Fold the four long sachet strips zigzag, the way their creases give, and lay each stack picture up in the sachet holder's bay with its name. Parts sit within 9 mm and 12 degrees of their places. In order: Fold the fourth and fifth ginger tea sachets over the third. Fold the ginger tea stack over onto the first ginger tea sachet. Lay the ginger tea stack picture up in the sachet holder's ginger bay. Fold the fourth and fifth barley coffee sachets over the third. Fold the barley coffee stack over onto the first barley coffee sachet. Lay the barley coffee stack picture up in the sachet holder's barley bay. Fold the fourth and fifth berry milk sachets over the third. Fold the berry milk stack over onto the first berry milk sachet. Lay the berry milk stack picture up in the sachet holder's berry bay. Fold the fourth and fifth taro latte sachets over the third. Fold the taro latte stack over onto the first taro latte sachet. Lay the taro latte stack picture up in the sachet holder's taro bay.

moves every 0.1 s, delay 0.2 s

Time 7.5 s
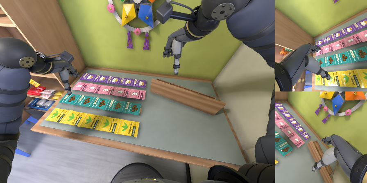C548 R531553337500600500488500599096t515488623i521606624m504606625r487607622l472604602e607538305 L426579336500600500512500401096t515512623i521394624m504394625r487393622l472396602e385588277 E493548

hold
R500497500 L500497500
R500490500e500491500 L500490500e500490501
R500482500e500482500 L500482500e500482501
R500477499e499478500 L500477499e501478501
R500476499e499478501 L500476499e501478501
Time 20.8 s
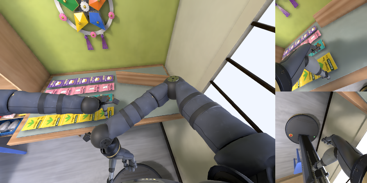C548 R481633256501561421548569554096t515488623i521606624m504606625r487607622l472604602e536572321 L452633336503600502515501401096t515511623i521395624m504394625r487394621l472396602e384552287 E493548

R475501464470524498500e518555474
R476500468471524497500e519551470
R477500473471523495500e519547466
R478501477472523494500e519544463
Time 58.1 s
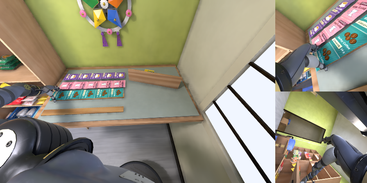C548 R447657240413500550453467418096t515488623i521606624m504606625r487607622l472604602e566633204 L352645366500600501505501400077t515485628i521393623m504394624r487393620l473407608e369560274 E526549

L500501500t501464496i500512503r501499500
L500493500m501512501r501500500
L500483501t501460494i500516504m501514501r500503501
L502475500t502458493i500519505r500502501
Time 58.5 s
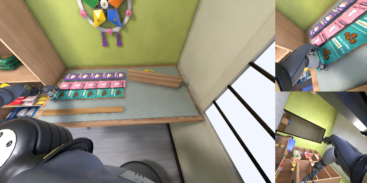C548 R447657240413500550453467418096t515488623i521606624m504606625r487607622l472604602e566633204 L352644366500600501505501400077t515485628i521392622m504394624r487392621l473407608e369560274 E526549

L506471500t502461494i500518505m500513502
L512468500t502463494i499516504
L516466501t502464495i499515504m500512502
L524465502t502466495i499514503
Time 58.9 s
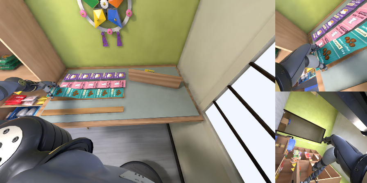C548 R447657240413501550453467418096t515488623i521606624m504606625r487607622l472604602e566633204 L353635366500600501505501400077t514484628i521391622m504393624r488390620l473407608e369557270 E526549

L532466502t502463494i500517504m500515501r500504501e499492490
L540472502t503459493i500520505m500517502r500506502
L546479503t503456491i500522505m500519501
L550491503t502458492m500515501r500503501
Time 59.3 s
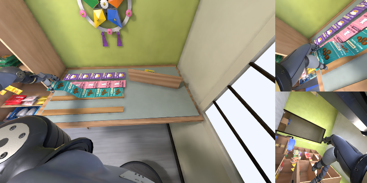C548 R447657240413500550453467418096t515488623i521606624m504606625r487607622l472604602e566633204 L365619367500600501505501400077t514483628i521390622m504392624r488390620l473407608e368552265 E526549

L551503504t501461494i500519505m501514502
L548515503t501463494i500517504m501513501
L543523502t500465495i500515504e501506517
L534528502t500466495i500515504m500512501r500502501
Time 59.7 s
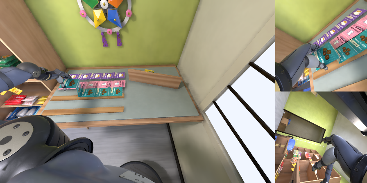C548 R447657240413500550453467418096t515488623i521606624m504606625r487607622l472604602e566633204 L386617368499600501505501400077t515483628i521390622m504392624r488390621l473407608e368549267 E526549

L527530502t500467496i500514504
L520531501i500513504
L514529500t501468496
L508526500
